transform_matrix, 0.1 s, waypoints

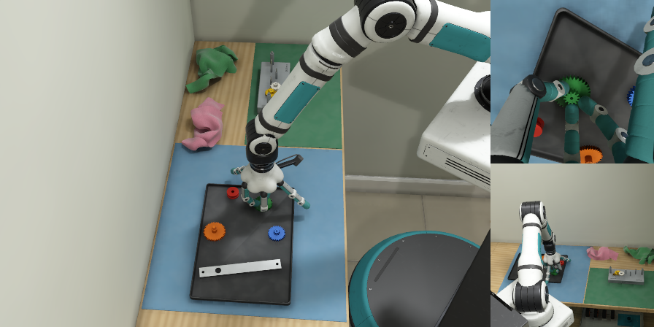R 473 372 26, 0 0 -100, -9 100 0, 18, tips 0 -20 147, 111 -36 131, 10 13 147, -9 12 147, -111 -36 131. Camera -72 1106 1307, 40 -49 -78, -80 -60 -3
matrix: -0.996 -0.091 -0.001 0.473 -0.091 0.996 0.001 0.372 0.001 0.001 -1.000 0.026; gripper: 0.018; thumb: 0.000 -0.020 0.147; index: 0.111 -0.036 0.131; middle: 0.010 0.013 0.147; ring: -0.009 0.012 0.147; little: -0.111 -0.036 0.131

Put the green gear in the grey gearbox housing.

matrix: -0.996 -0.090 0.001 0.472 -0.090 0.996 -0.004 0.371 -0.001 -0.004 -1.000 0.026; gripper: 0.017; thumb: 0.000 -0.017 0.146; index: 0.113 -0.037 0.129; middle: 0.009 0.012 0.146; ring: -0.008 0.011 0.147; little: -0.113 -0.036 0.129
